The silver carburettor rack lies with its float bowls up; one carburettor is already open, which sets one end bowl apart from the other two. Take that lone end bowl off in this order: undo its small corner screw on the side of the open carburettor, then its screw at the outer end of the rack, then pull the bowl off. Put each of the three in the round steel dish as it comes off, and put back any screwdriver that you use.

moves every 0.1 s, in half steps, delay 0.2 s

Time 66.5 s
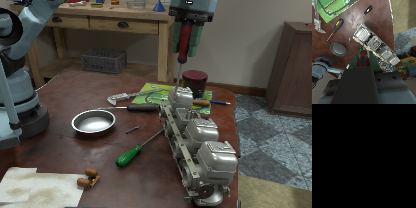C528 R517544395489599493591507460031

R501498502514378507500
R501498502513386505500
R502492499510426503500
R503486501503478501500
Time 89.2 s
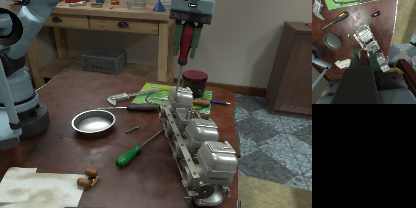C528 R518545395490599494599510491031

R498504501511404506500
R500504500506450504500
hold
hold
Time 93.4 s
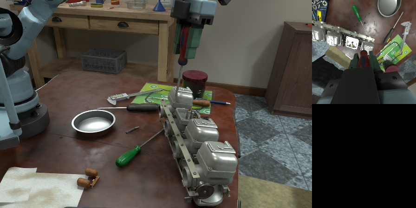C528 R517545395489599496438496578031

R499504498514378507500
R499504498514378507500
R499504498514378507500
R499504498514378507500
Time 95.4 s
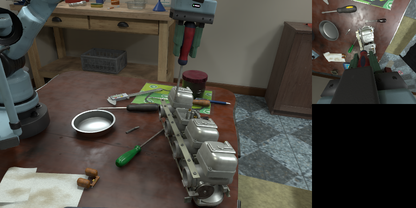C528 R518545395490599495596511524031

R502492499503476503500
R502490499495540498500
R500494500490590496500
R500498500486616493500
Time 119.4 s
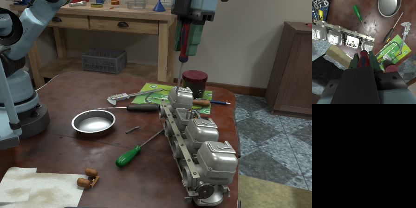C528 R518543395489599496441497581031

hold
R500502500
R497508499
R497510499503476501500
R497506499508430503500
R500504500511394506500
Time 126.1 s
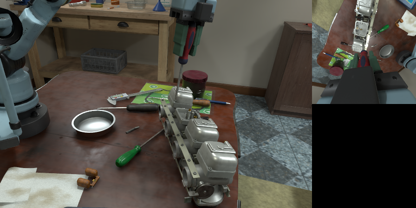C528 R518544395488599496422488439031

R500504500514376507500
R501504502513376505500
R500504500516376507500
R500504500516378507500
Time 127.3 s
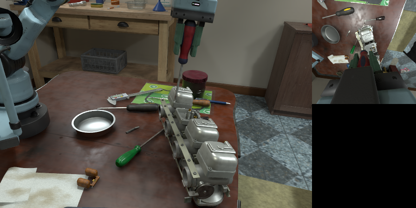C528 R518544395489599494598512513031

R503492501503476501500
R503490501496540500500
R500494500490590496500
R500498500487616495500
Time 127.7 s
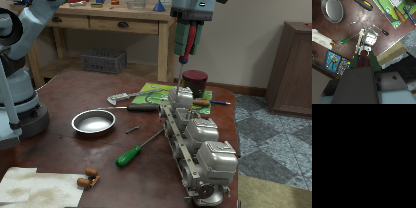C528 R518544395489599494578512561031

R500500500487620495500
R500500500487620495500
R500500500487620495500
R500500500485622495500
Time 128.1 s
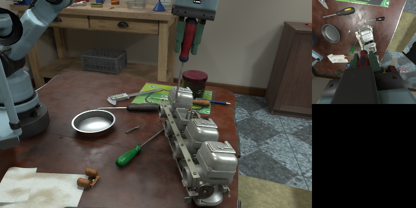C528 R518543395489599494599512504031

R500500500485622495500
R500498500487622495500
R500498500486622493500
R500500500486622493500
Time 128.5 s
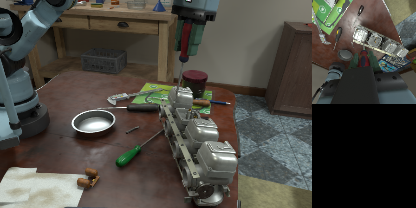C528 R518543395487599495560503420031

R500500500485620495500
R500500500487620495500
R500500500487622495500
R500500500487622495500
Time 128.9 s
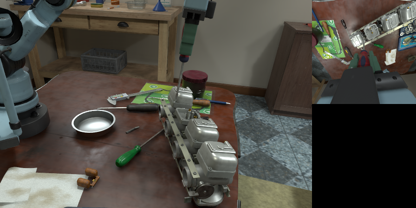C528 R518543395488599496478493403031

R500498500487622495500
R500498500484622493500
R500500500484622493500
R500500500487622495500
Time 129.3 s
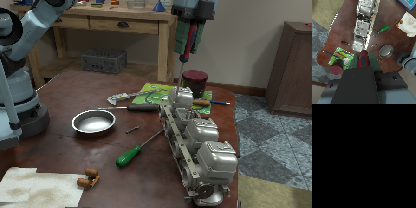C528 R518543395488599497412488454031

R500500500487620495500
R500498500487622495500
R500500500487612495500
R500500500491574495500
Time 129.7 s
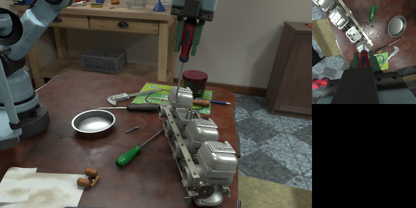C528 R518543395489599497408491539031

R500500500495530498500
hold
hold
R497504499
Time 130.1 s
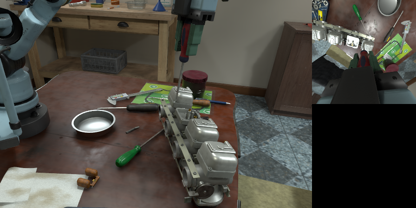C528 R518543395490599496441497581031

R496510500503494501500
R496510500506456504500
R498504501510414504500
R500502500513390505500
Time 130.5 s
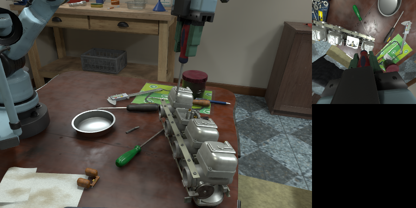C528 R518544395490599496440497580031

R500502500514386507500
R500502500514384507500
R500502500515384505500
R500502500515384505500
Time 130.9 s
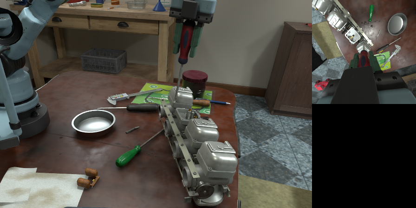C528 R518544395489599496404490524031

R500504500514384507500
R500504500514384507500
R498502501515384505500
R498502501515384505500
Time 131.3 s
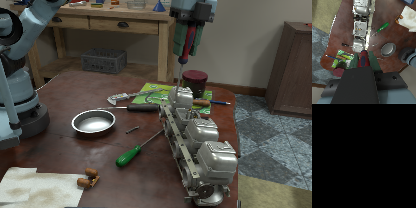C528 R518544395488599496417488446031

R500502500513392505500
R503496501509430505500
R503490501
R501490502501494502500
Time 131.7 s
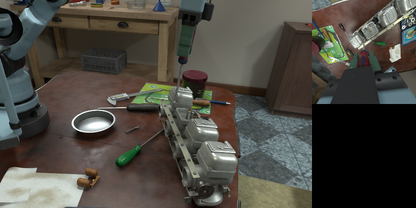C528 R518544395488599496482494402031

hold
R500498500
hold
hold
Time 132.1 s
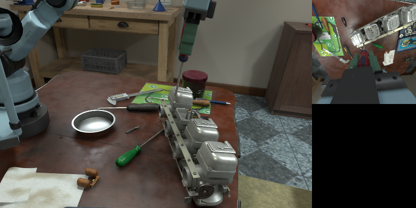C528 R518543395487599496495495400031

R495476498500500494506
R487452501499500487500
R479456513498498486500
R473476528500498483500
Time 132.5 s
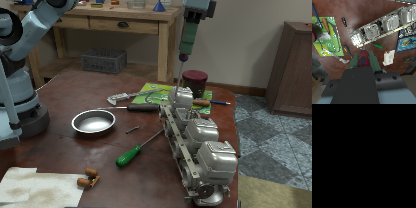C528 R518541395488599496495495400031

R468486539500496483500
R468488539500496483500
R464494545500496478500
R456502550501496471500
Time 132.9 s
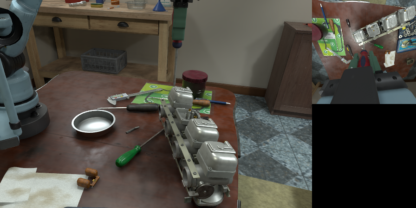C528 R512535400500600495496495400032

R451508555500494468500
R453514554499494466500
R478536548502492462500
R509562537503492460500
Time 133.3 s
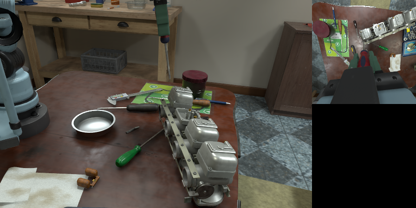C528 R504535410519598495498495400032

R533578528506492461500
R542582519506492463500
R548586517505492465500
R550590516505494464500
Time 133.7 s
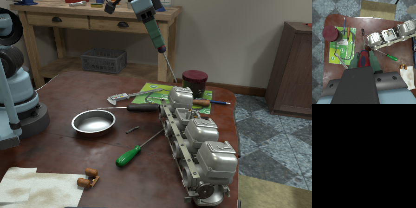C528 R504546418546589498502497400032

R550588516505494465500
R549588515503494466500
R539582510503494475500
R526576505502496484500
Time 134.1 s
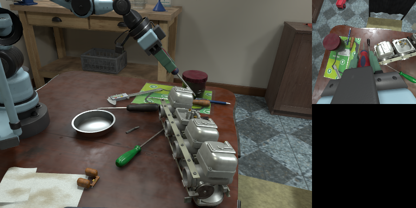C528 R514565421567574504507499400032

R512568497
R502564495
R490556496499500509500
R477548496498500516500
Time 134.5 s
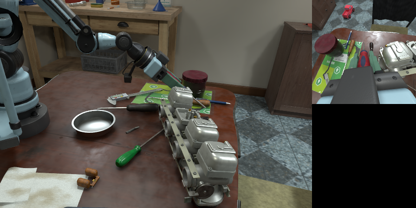C528 R520581422576564507509500400032

R468546496498500520500
R466550497499500524500
R467554498499500524506
R467556498498500527506
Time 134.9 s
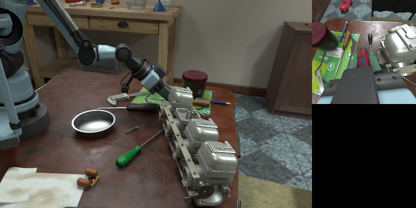C528 R516591422571570506509500400033

R475548497497500519500
R480542498498500512506
R488526498500500506500
R496510500500500504506
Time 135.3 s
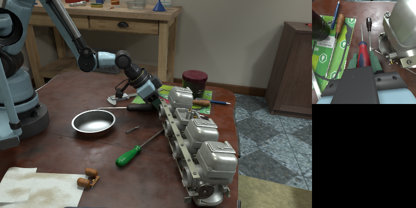C528 R510601421561579505509500400035

hold
hold
hold
hold
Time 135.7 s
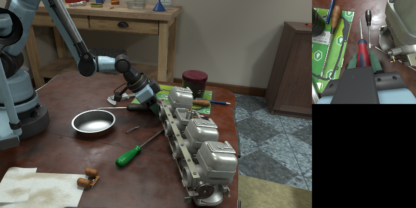C528 R509605421558581505509500400035

R500502500500500500514
R500502500500500500504
R500500500500500500496
hold
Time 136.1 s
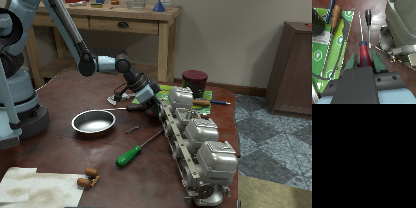C528 R509605421558581505509500400049

hold
R500500500500500500496
hold
R500500500500500500496
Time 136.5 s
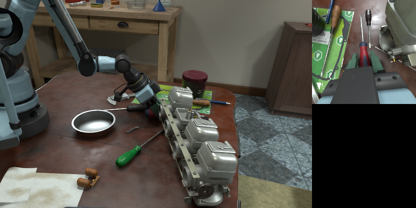C528 R509605421558581505509500400042

hold
hold
hold
hold
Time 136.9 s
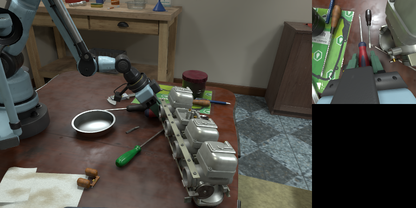C528 R509605421558581505509500400039

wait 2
R496478502
R491456504500500500503
R484436504500500500503
R484430502500500500503
R490450502502500499503
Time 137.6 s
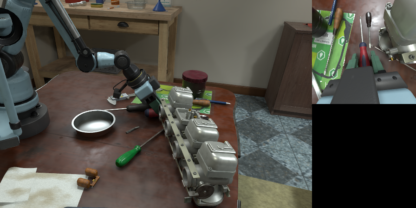C528 R508600421558581505509500400041

R496480502502500499503
R502498499500500500496
hold
hold
